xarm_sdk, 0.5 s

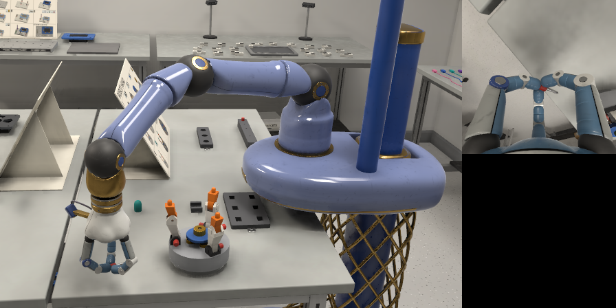R 557 369 864, 0 0 -100, -89 -45 0, 5, tips 0 -6 131, 12 6 132, -12 6 132. Base. Camera 470 1318 1526, -15 -91 -39, -99 14 4
arm.set_servo_cartesian([556.6, 368.6, 863.6, -179.9, -0.2, -63.3])
arm.set_gripper_position(31)
arm.move_thumb(0.0, -5.7, 131.1)
arm.move_index(11.5, 5.6, 131.7)
arm.move_middle(-11.9, 6.0, 131.6)
base.move(0.0, 0.0, 0.0)

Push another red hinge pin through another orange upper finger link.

arm.set_servo_cartesian([509.3, 309.3, 959.6, -180.7, 0.7, -85.5])
arm.set_gripper_position(0)
arm.move_thumb(0.0, -4.3, 130.5)
arm.move_index(7.2, 4.4, 129.6)
arm.move_middle(-7.8, 5.0, 129.4)
base.move(0.1, 0.0, 0.0)
